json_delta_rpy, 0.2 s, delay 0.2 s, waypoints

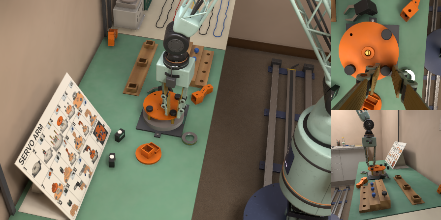R 603 18 100, -1 -2 -100, -99 11 1, 33. Base. Camera 419 1253 1339, 12 -70 -71, -98 -21 4

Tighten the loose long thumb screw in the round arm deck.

{"arm": {"position": {"x": -0.1, "y": -0.6, "z": 0.4}, "rotation": {"roll": 0.9, "pitch": 0.3, "yaw": 37.6}}, "base": {"forward": 0.0, "left": -0.1, "turn_left": 0.0}}
